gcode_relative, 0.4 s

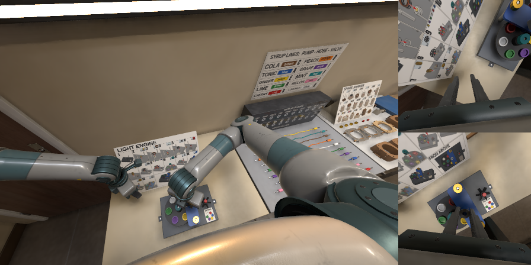R 283 -14 143, 0 0 -100, -64 -77 0, 29. L 398 213 148, 0 -1 -100, -85 -53 0, 35. Base. Camera 130 -20 814, 62 -18 -76, -28 -96 0

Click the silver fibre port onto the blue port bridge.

T1 G91 G1 X-0.1 Y-0.6 Z-8.1 A0.0 B0.0 C0.0 S0.0
